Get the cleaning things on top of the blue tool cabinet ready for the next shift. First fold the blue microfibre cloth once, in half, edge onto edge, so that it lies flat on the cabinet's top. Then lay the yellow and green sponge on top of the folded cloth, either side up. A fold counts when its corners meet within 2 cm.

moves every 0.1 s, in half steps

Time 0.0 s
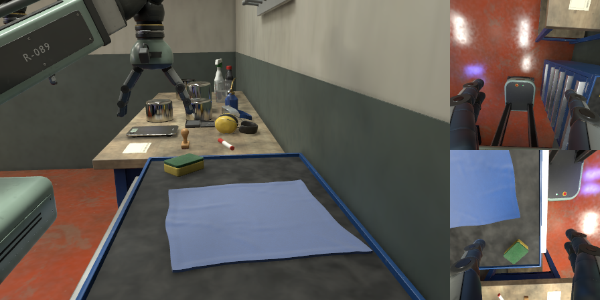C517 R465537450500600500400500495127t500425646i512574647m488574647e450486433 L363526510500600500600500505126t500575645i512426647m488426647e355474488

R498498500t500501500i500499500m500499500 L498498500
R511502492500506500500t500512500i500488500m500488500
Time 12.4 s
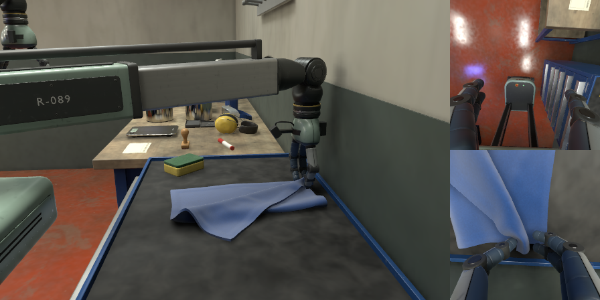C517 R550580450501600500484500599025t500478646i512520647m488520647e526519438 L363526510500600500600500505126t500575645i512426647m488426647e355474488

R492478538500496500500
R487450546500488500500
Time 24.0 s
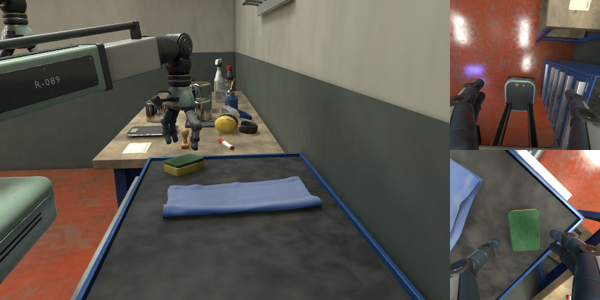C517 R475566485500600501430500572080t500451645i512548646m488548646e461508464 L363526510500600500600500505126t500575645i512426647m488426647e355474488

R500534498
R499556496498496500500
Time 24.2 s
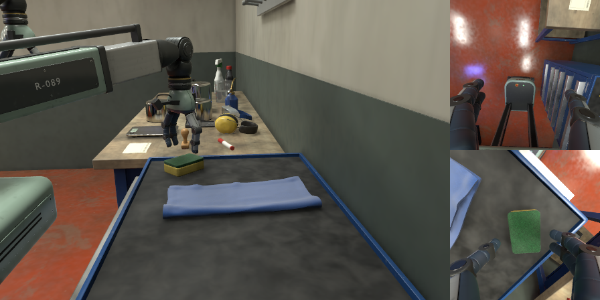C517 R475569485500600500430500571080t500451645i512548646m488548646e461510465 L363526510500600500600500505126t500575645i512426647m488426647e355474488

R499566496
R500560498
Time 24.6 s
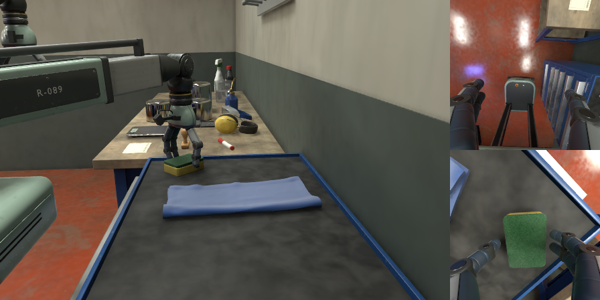C517 R475578485500600499429500570080t500451645i512548646m488548646e461517465 L363526510500600500600500505126t500575645i512426647m488426647e355474488

hold
hold
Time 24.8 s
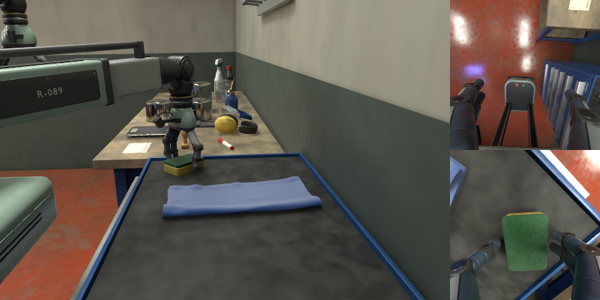C517 R475579485500600500429500570080t500451645i512548646m488548646e461519464 L363526510500600500600500505126t500575645i512426647m488426647e355474488

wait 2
Rt500507500i500494500m500494500
Rt500513500i500488500m500488500
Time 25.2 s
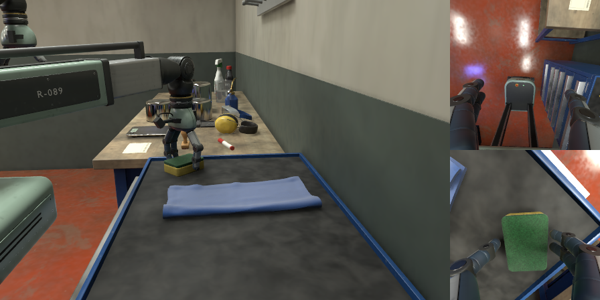C517 R475579485500600500429500570080t500451645i512548647m488548646e461519464 L363526510500600500600500505126t500575645i512426647m488426647e355474488

Ri500488500m500488500
Rt500511500i500489500m500488500
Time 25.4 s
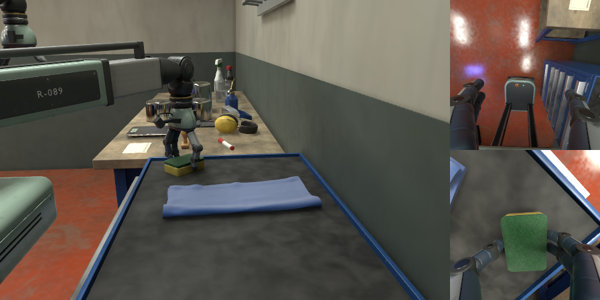C517 R475579485500600500429500570065t500459646i512541647m488541646e461519464 L363526510500600500600500505126t500575645i512426647m488426647e355474488

Rt500504500i500496500m500496500
Rt500512498i500491499m500491499
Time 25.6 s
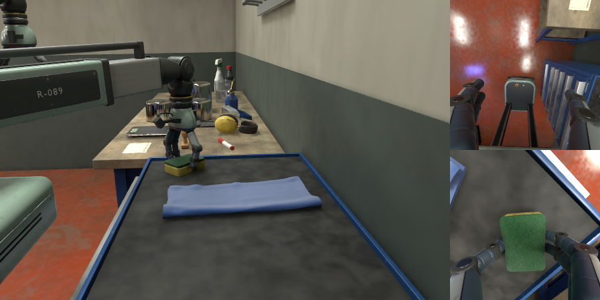C517 R475579485500600500429500570057t500463646i512536647m488536647e461519464 L363526510500600500600500505126t500575645i512426647m488426647e355474488

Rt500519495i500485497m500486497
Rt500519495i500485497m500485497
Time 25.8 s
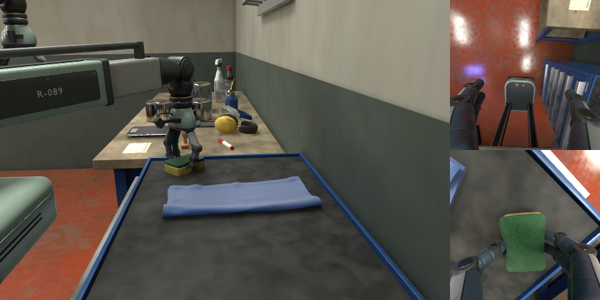C517 R475579485500600500429500570049t500468645i512533646m488534646e461519464 L363526510500600500600500505126t500575645i512426647m488426647e355474488

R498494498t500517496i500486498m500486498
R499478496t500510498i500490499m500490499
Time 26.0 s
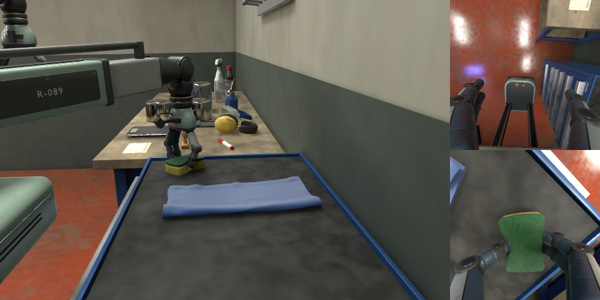C517 R475579485500600500429500570038t500474643i512528645m488529645e461519464 L363526510500600500600500505126t500575645i512426647m488426647e355474488

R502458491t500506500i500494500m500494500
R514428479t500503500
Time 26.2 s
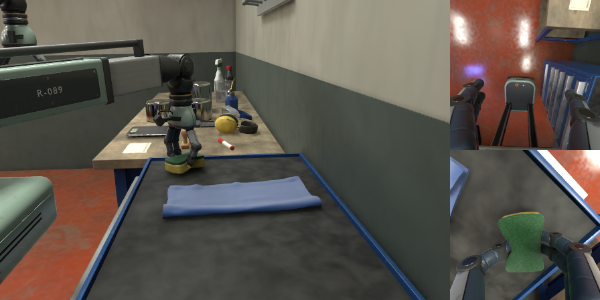C517 R475577485500600500429500570037t500474644i512527646m488527646e461517464 L363526510500600500600500505126t500575645i512426647m488426647e355474488

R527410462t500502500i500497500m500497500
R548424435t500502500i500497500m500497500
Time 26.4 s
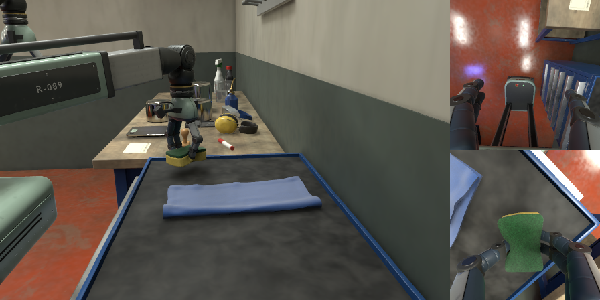C517 R477571482500600500429500570039t500472645i512528646m488528646e462512462 L363526510500600500600500505126t500575645i512426647m488426647e355474488

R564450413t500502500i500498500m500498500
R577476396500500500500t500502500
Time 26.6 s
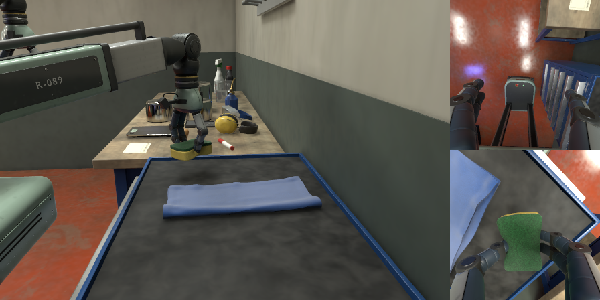C517 R482566476500600500429500570042t500470646i512529647m488529647e466508457 L363526510500600500600500505126t500575645i512426647m488426647e355474488

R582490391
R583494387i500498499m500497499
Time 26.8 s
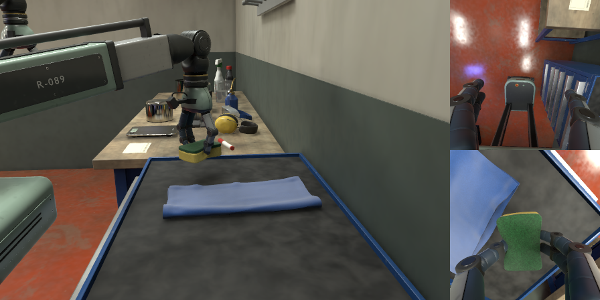C517 R488565468500600500429500570044t500469646i512529647m488530647e471507449 L363526510500600500600500505126t500575645i512426647m488426647e355474488

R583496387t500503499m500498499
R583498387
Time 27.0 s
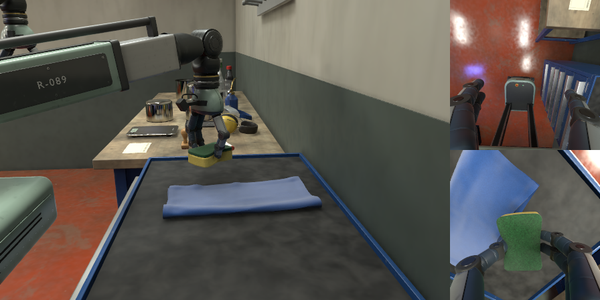C517 R493564461500600500429500570045t500468646i512530647m488530647e477507442 L363526510500600500600500505126t500575645i512426647m488426647e355474488

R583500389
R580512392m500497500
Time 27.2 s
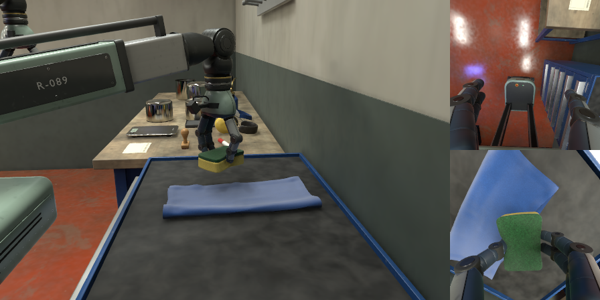C517 R502564450500600500429500570047t500467646i512531647m488531647e482507435 L363526510500600500600500505126t500575645i512426647m488426647e355474488

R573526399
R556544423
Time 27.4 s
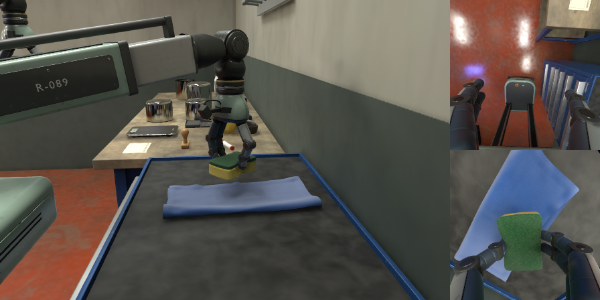C517 R508566442500600500429499570047t500467646i512531647m488531647e487508428 L363526510500600500600500505126t500575645i512426647m488426647e355474488

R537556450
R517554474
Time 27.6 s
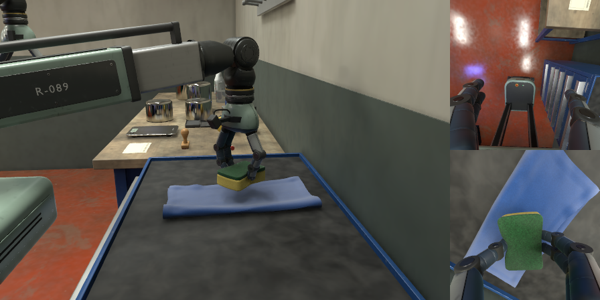C517 R511569437500600500429499570047t500467646i512531647m488532647e490512424 L363526510500600500600500505126t500575645i512426647m488426647e355474488

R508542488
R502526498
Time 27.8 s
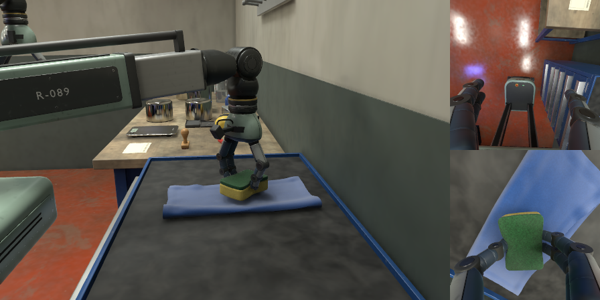C517 R513575435500600500429500570047t500467646i512531647m488532647e491515423 L363526510500600500600500505126t500575645i512426647m488426647e355474488

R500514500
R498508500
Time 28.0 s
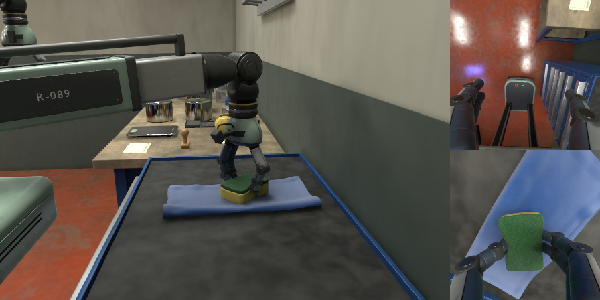C517 R513576435500600500429500570047t500467646i512531647m488532647e491516423 L363526510500600500600500505126t500575645i512426647m488426647e355474488

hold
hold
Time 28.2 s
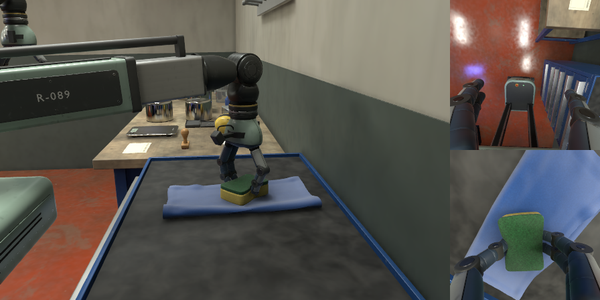C517 R513577435500600500429500570047t500467646i512531647m488532647e491517423 L363526510500600500600500505126t500575645i512426647m488426647e355474488

hold
Rt500504500i500497500
Rt500499500i500501500m500501500
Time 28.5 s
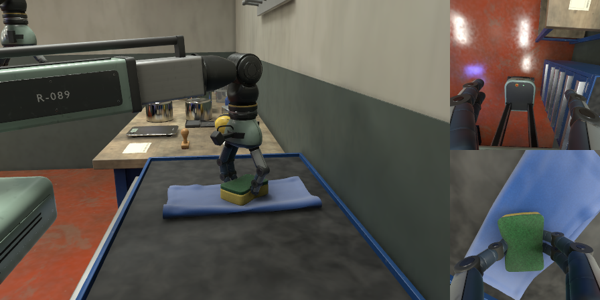C517 R513577435500600500429500570048t500467646i512531647m488532647e491517423 L363526510500600500600500505126t500575645i512426647m488426647e355474488

Rt500492500i500509500m500508500
Rt500487499i500514499m500513499
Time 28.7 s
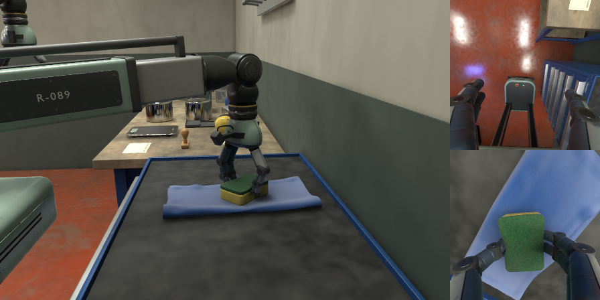C517 R513577435500600500429500570057t500462646i512536647m488536647e491517423 L363526510500600500600500505126t500575645i512426647m488426647e355474488

Rt500488499i500513499m500513499
Rt500490499
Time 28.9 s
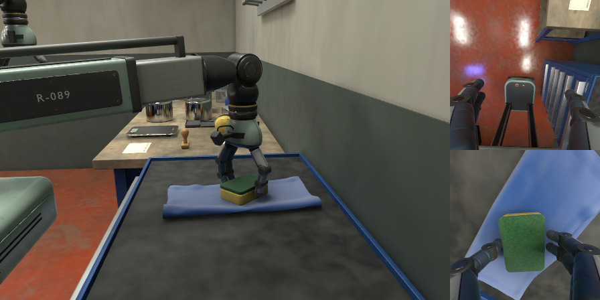C517 R513577435500600500429500570070t500456645i512542647m488542647e491517423 L363526510500600500600500505126t500575645i512426647m488426647e355474488

Rt500496500i500504500m500504500
Rt500500501
R498494500t500502500
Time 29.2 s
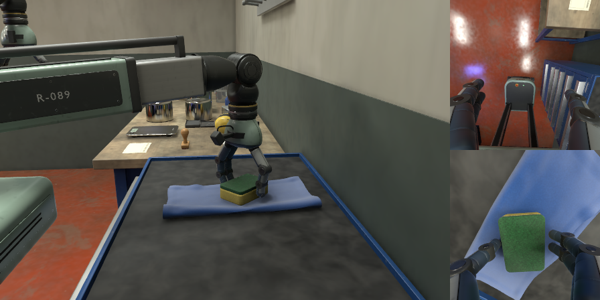C517 R513577435500600500429500570078t500451645i512546646m488546647e491517423 L363526510500600500600500505126t500575645i512426647m488426647e355474488

R498478500
R498458500
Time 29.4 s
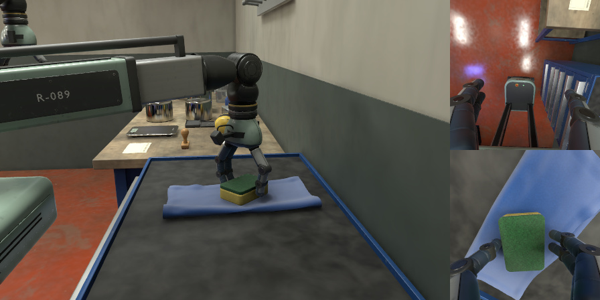C517 R513577435500600500429500570077t500453646i512546646m488546647e491516423 L363526510500600500600500505126t500575645i512426647m488426647e355474488

R498430500
R498406498
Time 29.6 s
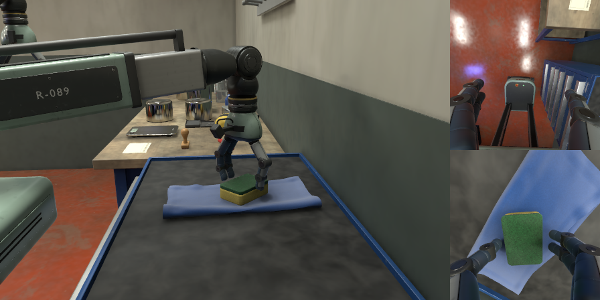C517 R513572435500600500429500570076t500453645i512546646m488546647e491513423 L363526510500600500600500505126t500575645i512426647m488426647e355474488

R496390499
R493388497
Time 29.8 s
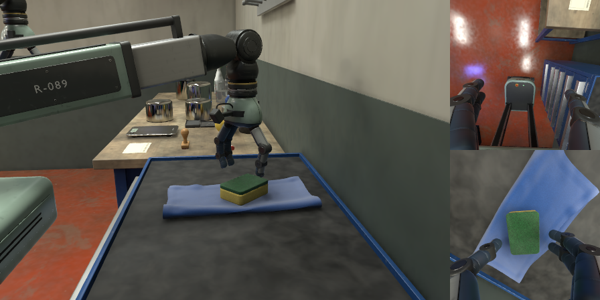C517 R513564435500600500429500570076t500453645i512546646m488546647e491506423 L363526510500600500600500505126t500575645i512426647m488426647e355474488

R493402497
R493424497
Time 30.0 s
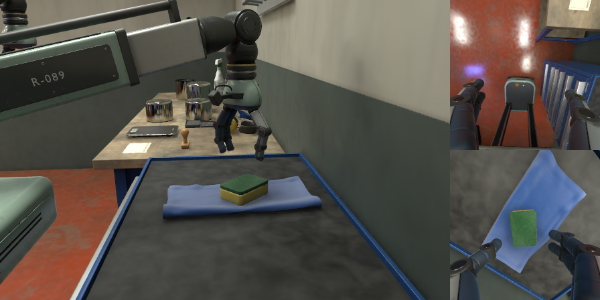C517 R512555435500600500429500570076t500453645i512546646m488546647e491499423 L363526510500600500600500505126t500575645i512426647m488426647e355474488

R496452499
R498474498
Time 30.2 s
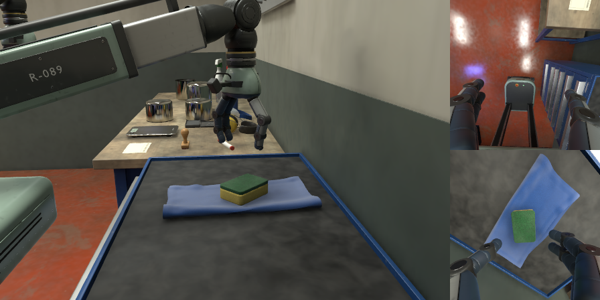C517 R512551435500600500429500570076t500453645i512546646m488546647e491495423 L363526510500600500600500505126t500575645i512426647m488426647e355474488

hold
hold
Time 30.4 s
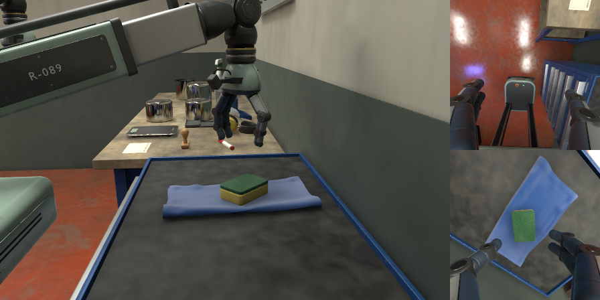C517 R512550435500600500429500570076t500453645i512546646m488546647e491495423 L363526510500600500600500505126t500575645i512426647m488426647e355474488

hold
hold
